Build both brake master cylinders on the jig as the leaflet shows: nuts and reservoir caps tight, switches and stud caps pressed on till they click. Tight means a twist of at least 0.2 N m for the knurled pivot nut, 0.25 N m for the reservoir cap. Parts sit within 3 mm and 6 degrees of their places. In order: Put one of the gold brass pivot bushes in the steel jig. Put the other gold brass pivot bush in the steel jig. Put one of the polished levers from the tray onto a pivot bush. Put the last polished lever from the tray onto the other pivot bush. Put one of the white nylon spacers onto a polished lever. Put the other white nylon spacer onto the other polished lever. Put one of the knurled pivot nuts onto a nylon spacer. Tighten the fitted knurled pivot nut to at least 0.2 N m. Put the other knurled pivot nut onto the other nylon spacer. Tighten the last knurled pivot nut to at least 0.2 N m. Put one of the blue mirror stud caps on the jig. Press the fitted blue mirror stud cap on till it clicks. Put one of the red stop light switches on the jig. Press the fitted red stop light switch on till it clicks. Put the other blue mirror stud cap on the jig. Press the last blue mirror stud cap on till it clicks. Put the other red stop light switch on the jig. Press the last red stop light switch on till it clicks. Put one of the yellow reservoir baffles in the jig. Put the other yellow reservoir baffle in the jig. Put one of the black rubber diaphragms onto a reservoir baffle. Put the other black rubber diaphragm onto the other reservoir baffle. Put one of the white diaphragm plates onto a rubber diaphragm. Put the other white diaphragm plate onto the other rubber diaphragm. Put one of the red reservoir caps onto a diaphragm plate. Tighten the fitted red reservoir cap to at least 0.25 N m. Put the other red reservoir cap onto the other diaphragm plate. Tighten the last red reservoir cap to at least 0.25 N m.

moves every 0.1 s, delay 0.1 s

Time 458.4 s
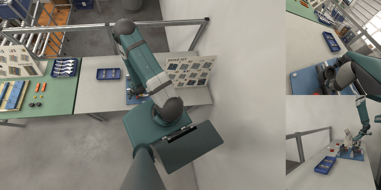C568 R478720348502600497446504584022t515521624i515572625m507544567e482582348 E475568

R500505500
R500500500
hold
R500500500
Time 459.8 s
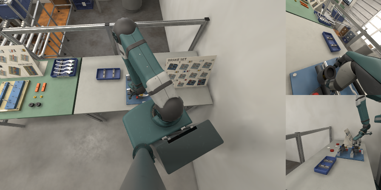C568 R478718348502600497446504584022t515521624i515572626m507544567e483580348 E475568

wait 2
R498488500501499500500
R494478500501498500500
R478480497500493500500
R462490494498489499500
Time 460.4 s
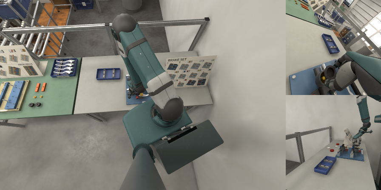C568 R472712348502600497440503580022t515521624i515572626m507544567e482572343 E475568

R454505494498488499500
R453517494500488500500
R457528495501489501500
R460534496501491502500
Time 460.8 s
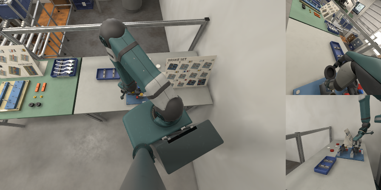C568 R456718346503600497429504570022t515521624i515572626m507544567e471577336 E475568

R464540497501493502500
R469543498500495501500
R479540499500497500500
R489535499500498500500
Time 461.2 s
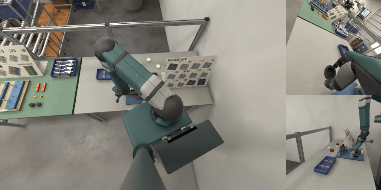C568 R443737346503600498423504564022t515521624i515572626m507544567e462594335 E475568

R496528499
R499520500
R500512500
R500507501
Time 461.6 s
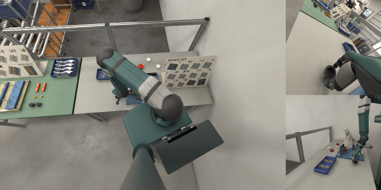C568 R442745346503600498423503563022t515521624i515572626m507544567e460603335 E475568

hold
R501501500
hold
hold
hold
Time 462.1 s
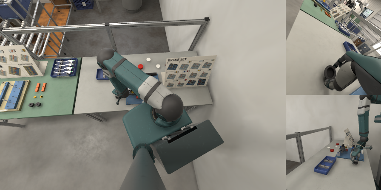C568 R442745346503600498423503564022t515521624i515572626m507544567e460604335 E475568

R500502500t501504500i500494499
R500503500
R501503501
R501503501
hold
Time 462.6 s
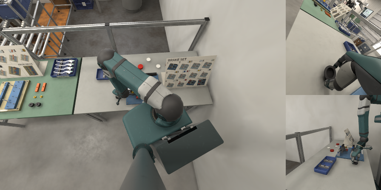C568 R442747346503600498423503564022t515520624i515571625m507544566e461605336 E475568

R500502500
R500500500
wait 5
Rt500503500i500498500
Rt500501500i500499500
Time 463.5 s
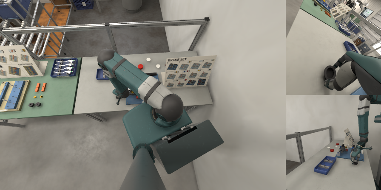C568 R442747346503600498423503564022t515520625i515571625m507544566e460605336 E475568

Rt500498500i500502500
Rt500496500i500504500
Rt500491500i500511500m500500502
Rt500491500i500514500m500500504
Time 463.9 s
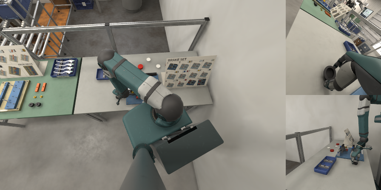C568 R442747346503600498423503564027t515517625i515573625m507544567e460605336 E475568

Rt500494500i501513500m500500506
Ri501509499
Rm500500503
Ri500499500
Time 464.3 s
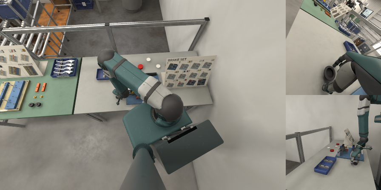C568 R442747346503600498423503564042t515509625i515589625m507544573e460605336 E475568

R501495500t500501500i500496501m500500501
R501483500i500495501
R500473500
R499468500
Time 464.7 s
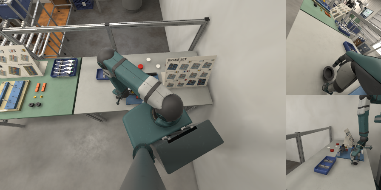C568 R442741346502600498423503564039t515510625i515584626m507544574e461599335 E475568

R500473502500501501500
R504485505501502502500
R507497506502502502500
R504503504
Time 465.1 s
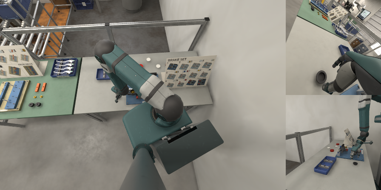C568 R443733347501600499424501565038t515510625i515584626m507544574e463593336 E475568

R502504502
hold
R500501500
hold
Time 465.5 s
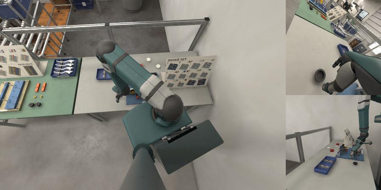C568 R444735348500600500424500565038t515510625i515584626m507544574e463594336 E475568

hold
hold
R495510496500499500500
R491520492500497500500
R492523492
